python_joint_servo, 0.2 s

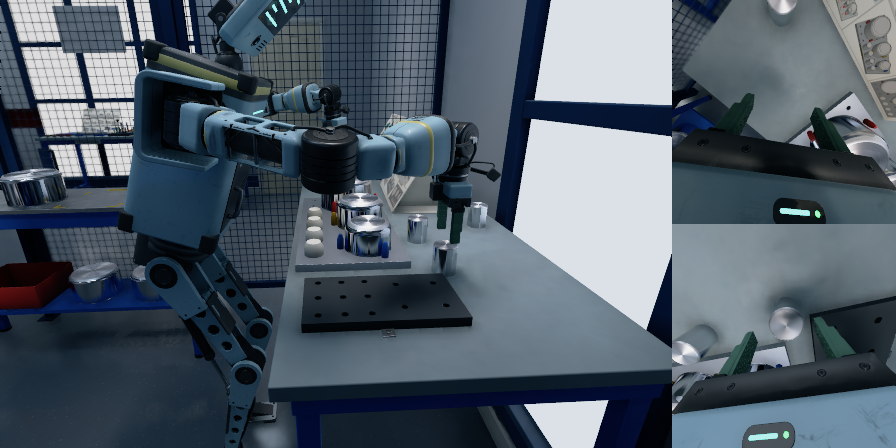R joints 97 36 -75 71 78 -93 34, 599 -276 102, 1 0 -100, 0 -100 0, 80. L joints 142 89 -114 121 -94 93 -114, 383 466 191, 14 10 -99, 57 -82 -1, 80. Torso joints 461. Base. Camera 313 -1042 406, 3 94 -34, 100 -4 -1
right.servo_j([1.698, 0.623, -1.315, 1.245, 1.358, -1.629, 0.589])
right.gripper.move(0.080)
left.servo_j([2.477, 1.546, -1.993, 2.114, -1.647, 1.622, -1.984])
left.gripper.move(0.080)
torso.move(0.461)
base.move(0.000, 0.000, 0.000)

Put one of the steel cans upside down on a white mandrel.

right.servo_j([1.652, 0.632, -1.319, 1.258, 1.336, -1.588, 0.594])
left.servo_j([2.477, 1.545, -1.993, 2.113, -1.647, 1.622, -1.983])
